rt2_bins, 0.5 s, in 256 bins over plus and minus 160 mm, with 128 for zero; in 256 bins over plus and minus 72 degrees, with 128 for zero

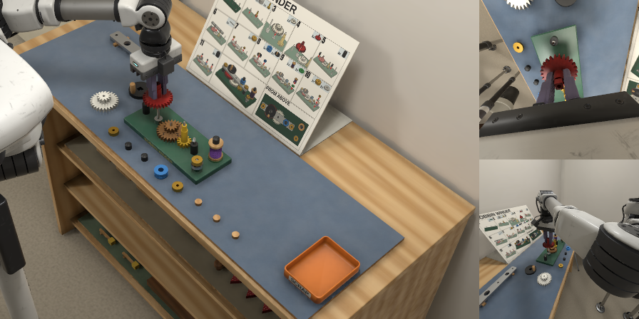R 646 48 126, 0 0 -100, 100 -6 0, 17. Base. Camera -184 -929 1235, 53 45 -72, 69 -72 5

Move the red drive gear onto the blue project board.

0 134 129 132 128 128 128 224 128 128 128
